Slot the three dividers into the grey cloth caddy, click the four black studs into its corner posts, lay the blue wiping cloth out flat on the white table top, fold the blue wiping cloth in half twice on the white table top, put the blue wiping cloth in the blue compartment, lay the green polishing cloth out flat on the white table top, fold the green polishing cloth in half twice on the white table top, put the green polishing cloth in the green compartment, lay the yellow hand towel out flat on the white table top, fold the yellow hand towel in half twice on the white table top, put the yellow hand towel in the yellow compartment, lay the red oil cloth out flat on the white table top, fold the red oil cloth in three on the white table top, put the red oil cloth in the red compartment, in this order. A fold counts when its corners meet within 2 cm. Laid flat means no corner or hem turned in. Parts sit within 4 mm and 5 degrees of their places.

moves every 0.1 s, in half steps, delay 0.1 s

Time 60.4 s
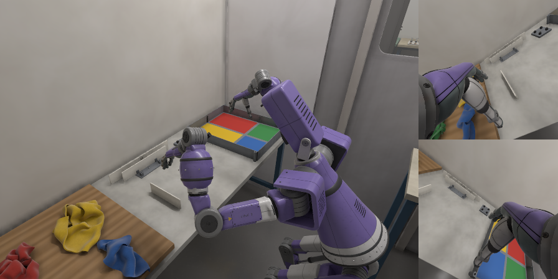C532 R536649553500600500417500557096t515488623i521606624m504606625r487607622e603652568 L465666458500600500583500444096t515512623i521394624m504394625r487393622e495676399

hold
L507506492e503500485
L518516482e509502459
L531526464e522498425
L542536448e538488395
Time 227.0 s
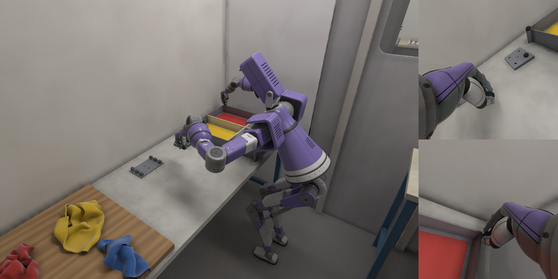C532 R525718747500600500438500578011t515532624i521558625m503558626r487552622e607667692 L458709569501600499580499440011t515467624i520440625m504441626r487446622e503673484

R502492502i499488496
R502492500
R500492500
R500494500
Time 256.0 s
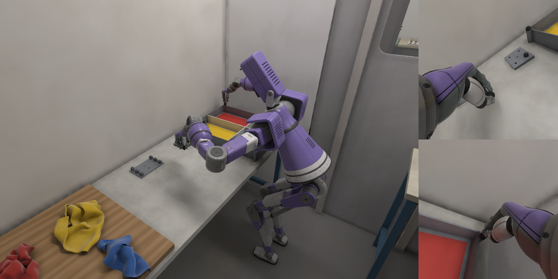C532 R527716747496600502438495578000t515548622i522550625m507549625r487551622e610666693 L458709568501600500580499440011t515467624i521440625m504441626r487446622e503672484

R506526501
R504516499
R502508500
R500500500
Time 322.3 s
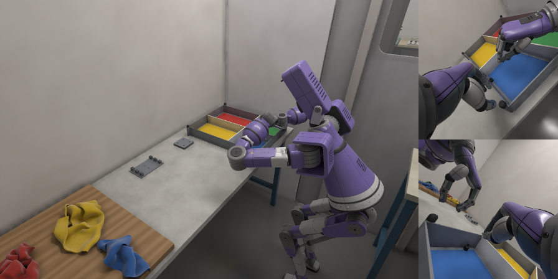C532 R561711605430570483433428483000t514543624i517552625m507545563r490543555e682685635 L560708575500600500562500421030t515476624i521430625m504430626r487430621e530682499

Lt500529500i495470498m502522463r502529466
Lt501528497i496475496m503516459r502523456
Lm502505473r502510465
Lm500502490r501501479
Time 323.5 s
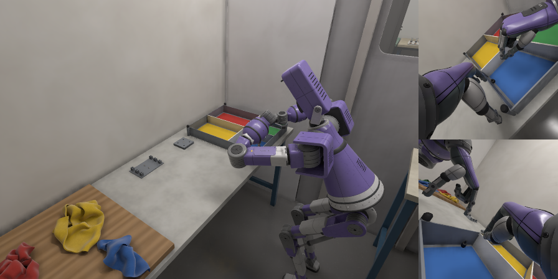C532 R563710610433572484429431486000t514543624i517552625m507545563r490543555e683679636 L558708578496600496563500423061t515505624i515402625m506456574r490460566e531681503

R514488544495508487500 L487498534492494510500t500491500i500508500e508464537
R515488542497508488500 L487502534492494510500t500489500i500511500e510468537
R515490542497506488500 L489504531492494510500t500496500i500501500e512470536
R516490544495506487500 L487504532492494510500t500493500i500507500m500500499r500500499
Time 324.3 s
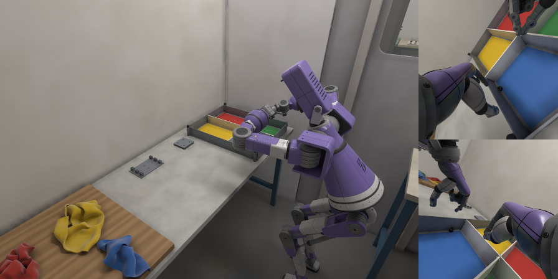C532 R571705631447583485416446499000t514543624i517552625m507545563r490543555e687659635 L552710592481596480571499430038t515490625i515419626m506457574r490459566e537667521

R524492554489512488500 L482528531488492511500t500491500i500505500
R528496553489512488500e520516496 L481532527488492511500t500491500i500506500
R525492550492510490500 L480536523489494513500t500496499i500508498m500500499r500500499
R525496548492512490500 L478540521489494513500t499500500i500502500
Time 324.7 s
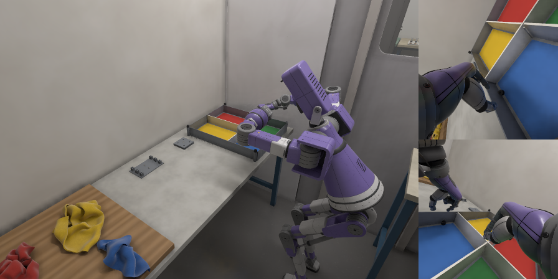C532 R576704643453587483412454510000t514543624i517552625m507545563r490543555e691661634 L547716598474591469575499434020t515478625i516429626m506456575r490460567e543668530

R521496547492512490500e506508499 L478538519490492510500t499497500i499502500
R521500547492510490500 L477534517490492510500t500495499i500503499e527510529
R521500538492508492500e502506502 L483530514492494508500t500499500i499501500m500500501
R516498527495506495500 L490522512495498505500t500499500i500501500e518518516
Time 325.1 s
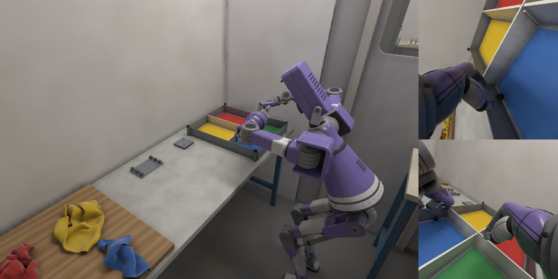C532 R582704653459589481410462520000t514543624i517552625m507545563r490543555e692662633 L542724602469586459579499439014t515474624i515434625m506457574r490460566e549671537

R509500514 L497514505497500503500t501490498i501509498m500500499r500500499
L498504502t500499500i500501500m499500500r500500501
R500500500 Lt500496499i500503499m499500500r500500501
R500500500500500498500 Lt499504501i499495501m500500501
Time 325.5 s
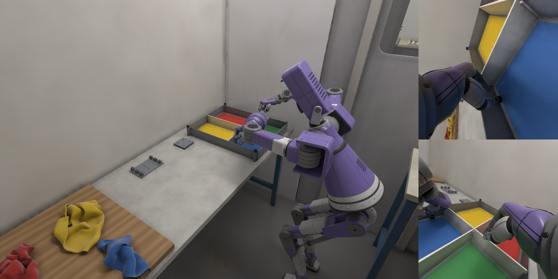C532 R584703657460589479409465524000t514543624i517552625m507545563r490543555e693663633 L541727604467584456580500440005t516468623i516440624m506457573r490460565e551674540

hold
Lt500502501
Li500499501
L497502497
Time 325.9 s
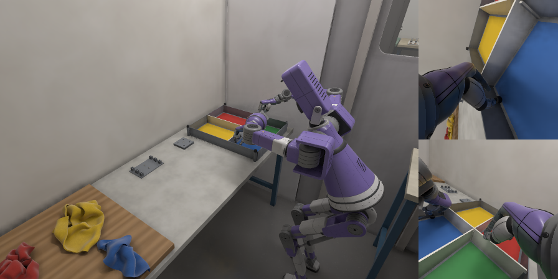C532 R584703657461590479409466524000t514543624i517552625m507545563r490543555e692662633 L541727604467584456580500440011t515472624i515435625m506457574r490460566e551674540

L497506495t500499500i500501500
L496510493
L496514491e494516491
L493514489t500499500
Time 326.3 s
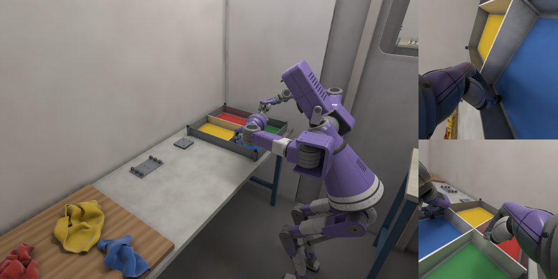C532 R584703657461590479409466524000t514543624i517552625m507545563r490543555e692662633 L540729603467584456580500440010t515471624i515436625m506457574r490460566e550674539

L492514490t500499500i500501500
L492514490t500496499i500503499m500500499r500500499
L492512490t500499500i500501500m500499500
L494510491t500497499i500502499m500500499
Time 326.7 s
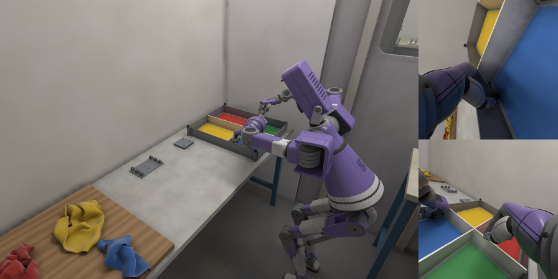C532 R584703657461590479409466524000t514543624i517552625m507545563r490543555e692662633 L538732600467584456580500440007t515469624i515438625m506457574r490460566e549677536

L496510493t501493498i501507498m500500498r500500498
Lt501487496i502512496m500500497r500500497
L500502498t501487496i502511496m500500497r500500497
Lt501494498i501505498m500500497r500500497
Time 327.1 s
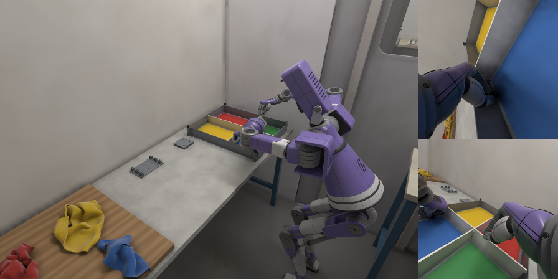C532 R584703657461590479409466524000t514543624i517552625m507545563r490543555e692662633 L538733599467584456580500440000t516462622i516443623m506456572r490460563e548678535

Lt500497499i500503499m500500497r500500497
Lt500498500i500502500m500500497
L500500502t500499500i500501500m500500497r500500497
L501502504i500501500m500500497e505510503
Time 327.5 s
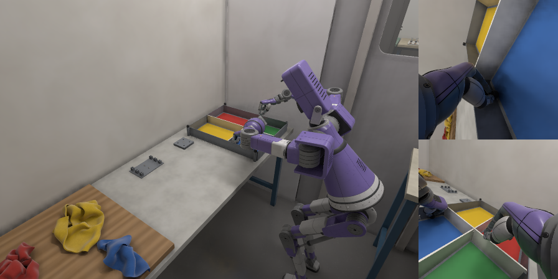C532 R584703657461590479409466524000t514543624i517552625m507545563r490543555e692662633 L538733599467584456580500440000t515463623i516443623m507456568r490460560e548678535

Re502508502 L501502504t501500500i500500501m500500497r500499498
Lt501501501i500499501m500500499r500498499
Li500498501m500500501r500499501
Lt500501501m500500503r500500503
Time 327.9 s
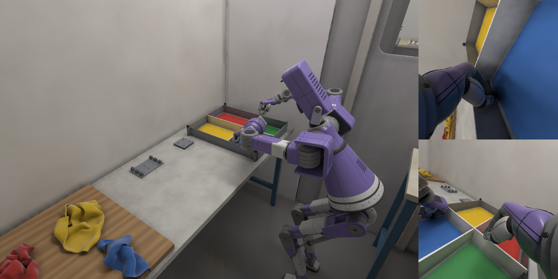C532 R584703657461590479409466524000t514543624i517552625m507545563r490543555e693663633 L538733599467584456580500440000t515464623i516442624m507456565r490458558e548680535

Lm500500504
Lr500501503
Lt501497499i500502499
Lr500500501
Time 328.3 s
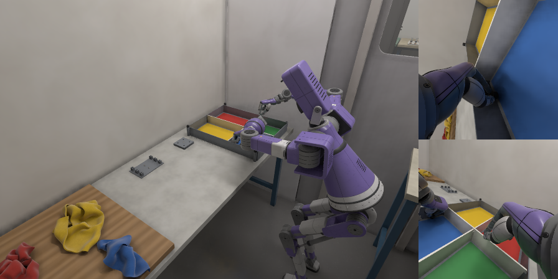C532 R584703657461590479409466524000t514543624i517552625m507545563r490543555e693663633 L538733600467584456580500440001t515465624i516441625m507456569r490459561e548680535

Lm500500499r500500499
Lt500498500i500501500
Lr500500499
hold
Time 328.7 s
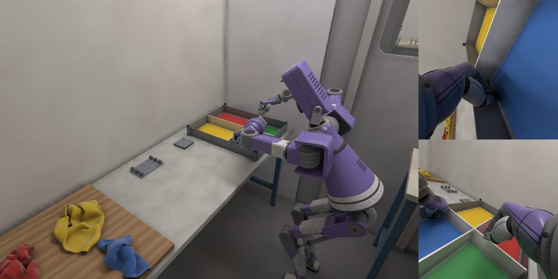C532 R584703657461590479409466524000t514543624i517552625m507545563r490543555e693663633 L538733599467584456580500440000t515464624i516442624m507456569r490459561e548680535

hold
L500500500
L500498502i500502500
L502494502
L505492503
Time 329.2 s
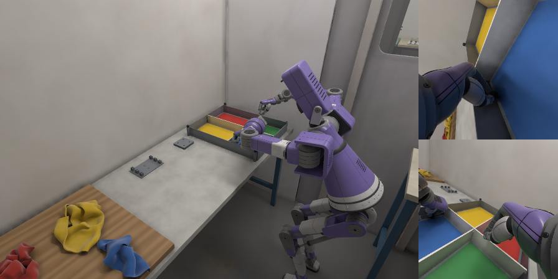C532 R584703657461590479409466524000t514543624i517552625m507545563r490543555e693663633 L538733600467584456580500440000t515463624i516442624m507456568r490459561e548680536

L512494508t500498499
L517498513
L519500512
L519498510
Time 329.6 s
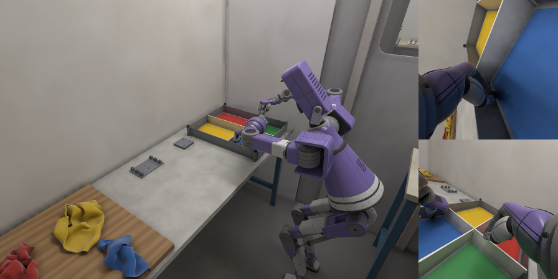C532 R584703657461590479409466524000t514543624i517552625m507545563r490543555e693663633 L540732601467584456580500440000t515463624i516442625m507456568r490459561e550679537

L517498511
L517500513
L513500511i500502500
L508498508
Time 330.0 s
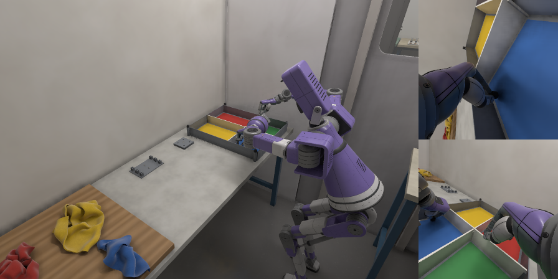C532 R584703657461590479409466524000t514543624i517552625m507545563r490543555e693663633 L544732604467584456580500440000t515463623i516442625m507456568r490459561e553680540

Li500503499
hold
L500500500t500498500
Lt500497500
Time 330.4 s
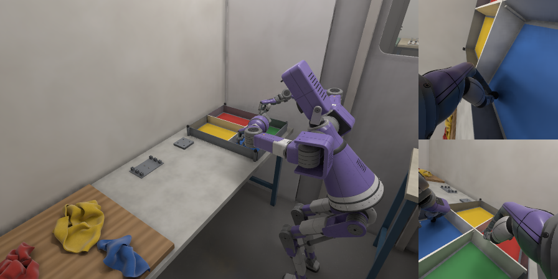C532 R584703657461590479409466524000t514543624i517552625m507545563r490543555e693663633 L545731605467584456580500440000t515463623i516443625m507456568r490459561e554680541

hold
L502492500503500497500
L506480501509500494500
L509466502514502491500
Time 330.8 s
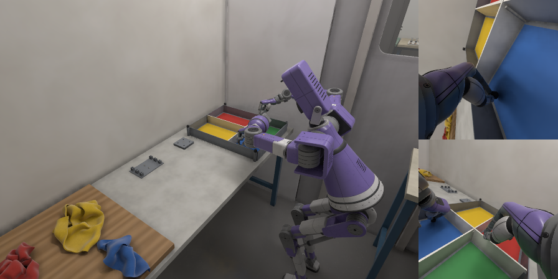C532 R584703657461590479409466524000t514543624i517552625m507545563r490543555e693663633 L545731605468584457580500440000t515463624i516443625m507456568r490459561e553679541

L509458502517502486500
L507456503517502484500e474480477
L507456503519502483500
L506462501521504483500
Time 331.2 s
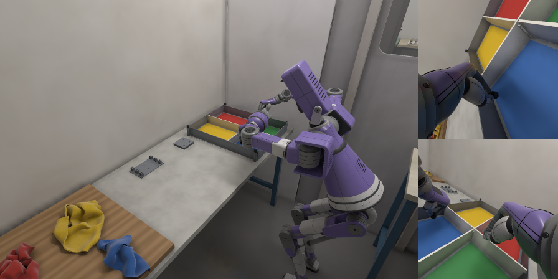C532 R584703657461590479409466524000t514543624i517552625m507545563r490543555e693663633 L547723606476592468579499439000t515463624i516443625m507456568r490459561e548676537

L506470499521504483500
L503476497522504481500
L500480498522504481500
L500484498522502481500
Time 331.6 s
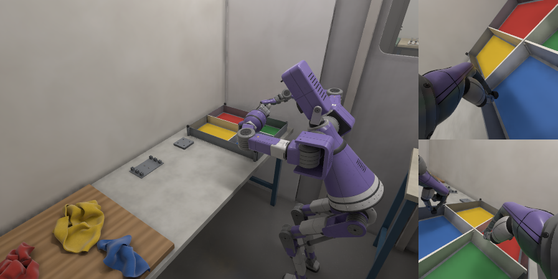C532 R584703657461590479409466524000t514543624i517552625m507545563r490543555e693663633 L549716606487598484577500436000t515463624i516443625m507456568r490459561e542676529

L502486498522502479500
L502488498522504479500
L500488498522504481500e481514459
L499488496522504481500
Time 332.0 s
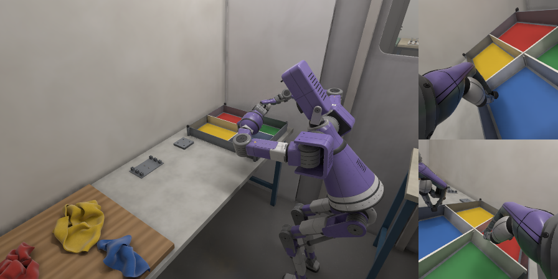C532 R584703657461590479409466524000t514543624i517552625m507545563r490543555e693663633 L550713607503600501575499434000t515463624i516443625m507456568r490459561e538680521

L499490494522504479500
L499492494520504479500
L499492496522504481500
L499492496522504481500
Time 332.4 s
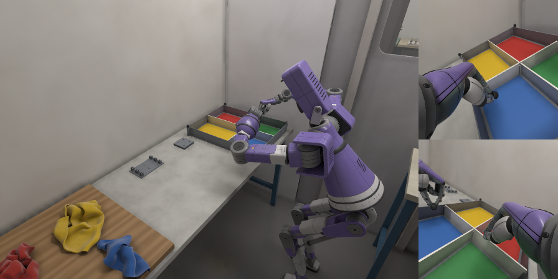C532 R584703657461590479409466524000t514543624i517552625m507545563r490543555e693663633 L550710606518597517573499432000t515463624i516443625m507456568r490459561e534684512

L499492496522504479500
L499494496522504479500
L499496496522504479500
L500498498522504479500
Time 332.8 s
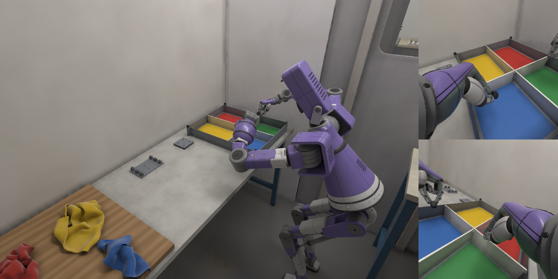C532 R584703657461590479409466524000t514543624i517552625m507545563r490543555e693663633 L551708606533589532571499429000t515463624i516443625m507456568r490459561e533691504

L500498498521502477500e500526465
L500500498520502477500
L498500498520504477500
L498500498520504477500
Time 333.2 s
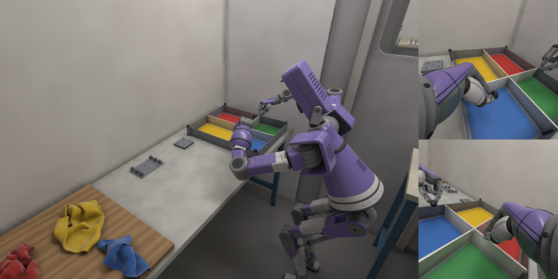C532 R584703657461590479409466524000t514543624i517552625m507545563r490543555e693663633 L551707606547576544569499428000t515463624i516443625m507456568r490459561e534697496

L498502498520502477500
L498504498521502477500
L498504498522504479500
L497506497520504477500
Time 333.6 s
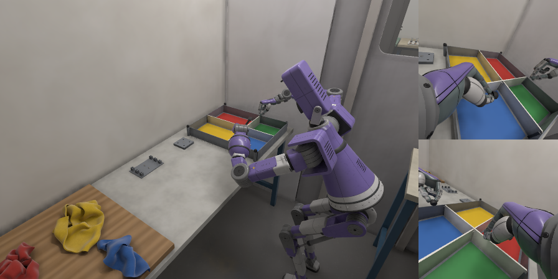C532 R584703657461590479409466524000t514543624i517552625m507545563r490543555e693663633 L552707606560559553567499426000t515463624i516443625m507456568r490459561e536704491

L500502498520502477500
L500502498520502477500
L498502498520502479500
L500504498522504479500
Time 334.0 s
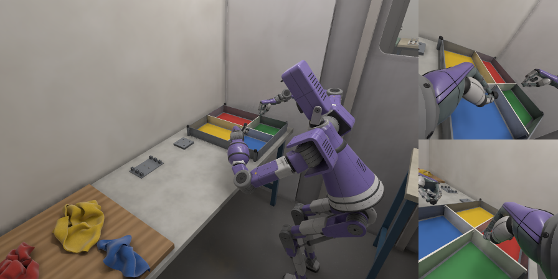C532 R584703657461590479409466524000t514543624i517552625m507545563r490543555e693663633 L552706606570540559565499424000t515463624i516443625m507456568r490459561e539710487

L500504500521504477500
L500504500516502480500
L500502500510500488500
L502500500507500494500e506506499
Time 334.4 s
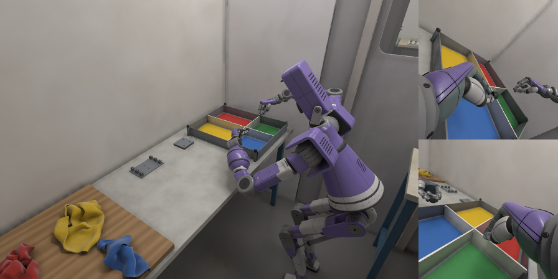C532 R584703657461590479409466524000t514543624i517552625m507545563r490543555e693663633 L551706606576519562563500423000t515463624i516443625m507456568r490459561e544717486

hold
hold
hold
Rt502514495i502488495m500500501
Rt501500500i500504501m499497511r500498504
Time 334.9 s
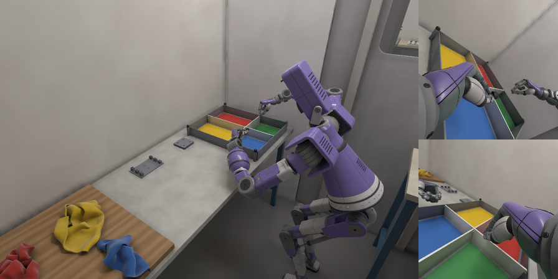C532 R584703657461590479409466524000t514543624i517552625m507545563r490543555e693663633 L552706606576516563563500423000t515463624i516443625m507456568r490459561e545717485

Rt500478504i499523504m498504537r500495527
Rt497453501i500544501m497538558r498518558
Rt501456501i503545498m499556550r496555561
Rt502469497i502529496m501552525r497567537
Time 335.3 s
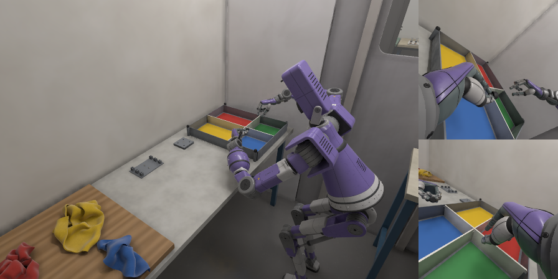C532 R584703657461590479409466524023t514523627i517575629m505548601r490537585e693663633 L552706606576516563563500423000t515463624i516443625m507456568r490459561e545717485

Rt502483496i502512497m499526504
Ri502506498m499515499r501518499
Rr501507499
hold
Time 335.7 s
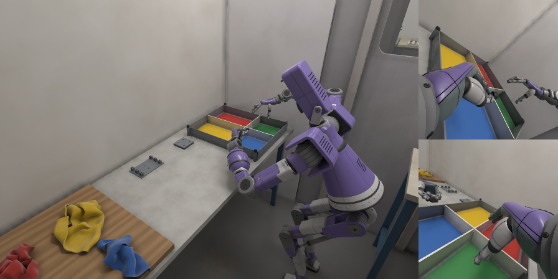C532 R584703657461590479409466524096t515490624i520602625m504601626r487603622e692663633 L552706606576516563563500423000t515463624i516443625m507456568r490459561e545717485

R497500497500500502500
R494498491i500503499
R489496486497498505500
R483494479495496507500
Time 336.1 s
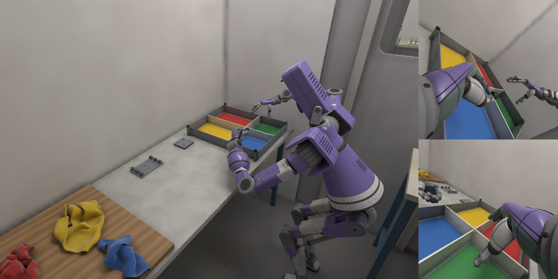C532 R584703656460589479409465524096t515488623i521603625m504606626r488606622e693663633 L552706606576516563563500423000t515463624i516443625m507456568r490459561e545717485

R480492474494496510500
R474490467492494512500e495510503 Le500500502
R471488461491494514500
R470490458489496515500
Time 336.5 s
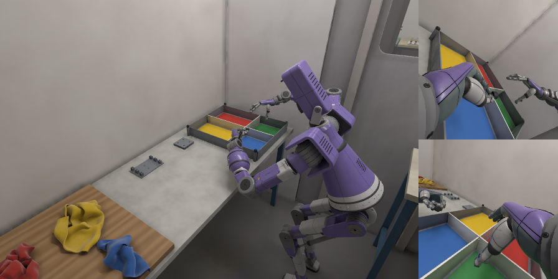C532 R579701650455585474411460522096t515488623i521605624m504606626r488606622e691664634 L552706606576516563563500423000t515463624i516443625m507456568r490459561e545717485

R470486456487496517500
R469486452485498518500e493516504 Le500500502
R469486452483500516500
R473486451481500517500
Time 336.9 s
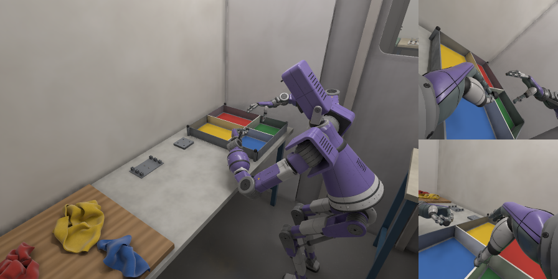C532 R572698640446577465416451524096t515488623i521605624m504607626r488606622e689666635 L552706606576516563563500423000t515463624i516443625m507456568r490459561e545717485

R473486453481500517500e493522504 Le500500500
R476490456479504515500
R481492461478506511500
R483492463477506509500
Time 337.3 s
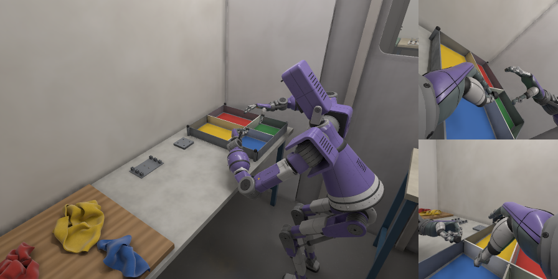C532 R565695629437564456422446533096t515488623i521605624m504607626r488606622e687670636 L552706606576516563563500423000t515463624i516443625m507456568r490459561e545718485

R486496466477508507500
R492502471477510505500
R494504475478510503500
R497506478478510501500
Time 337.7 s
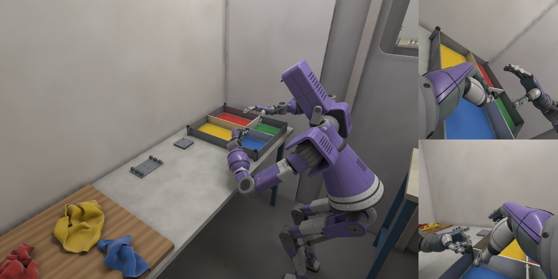C532 R562694622431552450428449546096t515488623i521605624m504607626r488606622e687675635 L552706606576516563563500423000t515463624i516443625m507456568r490459561e545717485

R500510482479510498500
R503512485481510498500
R503512487483508496500e507526492
R506514488485506495500
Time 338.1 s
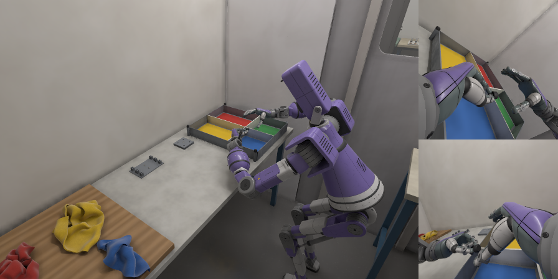C532 R562695618427545448431458559096t515488623i521605624m504607626r488606622e688680635 L552706606576516563563500423000t515463624i516443625m507456568r490459561e545717485

R508514490487506495500
R506514490488506494500 L500502500
R505510493491504496500e505512497
R505508495493504495500
